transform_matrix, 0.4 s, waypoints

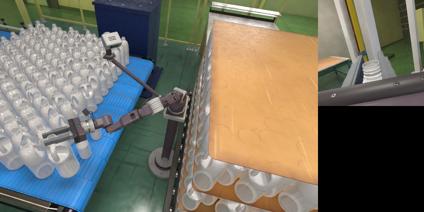R 678 -489 1210, 72 -69 11, -69 -72 0, 30. Camera 998 10 1862, -71 -10 -70, -23 97 9
matrix: -0.079 -0.693 0.716 0.678 0.072 -0.721 -0.689 -0.489 0.994 -0.003 0.107 1.210; gripper: 0.030

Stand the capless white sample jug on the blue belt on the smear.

matrix: -0.069 -0.715 0.696 0.672 0.072 -0.699 -0.711 -0.506 0.995 0.001 0.100 1.145; gripper: 0.023
